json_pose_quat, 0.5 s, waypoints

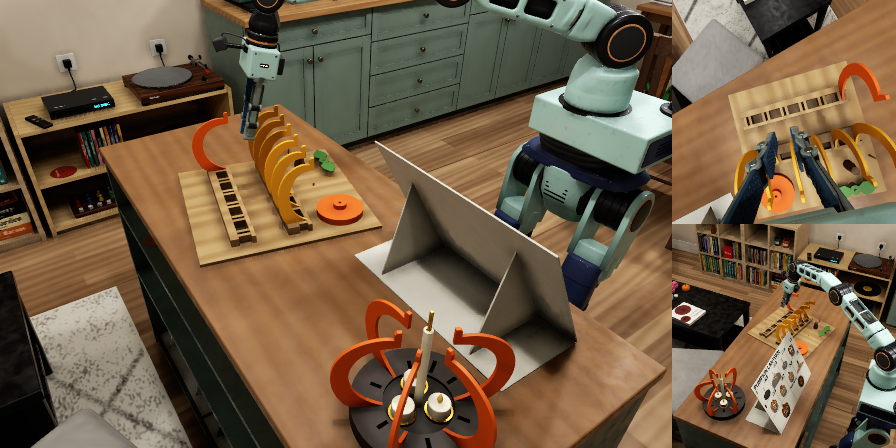R 675 -402 220, 24 -5 -97, -24 -97 -1, 24. Base. Camera 1106 592 716, -45 -68 -58, -83 55 0
{"arm": {"position": [0.675, -0.402, 0.220], "rotation": [0.009, 0.985, -0.122, 0.122], "gripper": 0.024}, "base": [0.000, 0.000, 0.000]}

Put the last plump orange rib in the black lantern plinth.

{"base": [-0.001, -0.083, 0.000]}
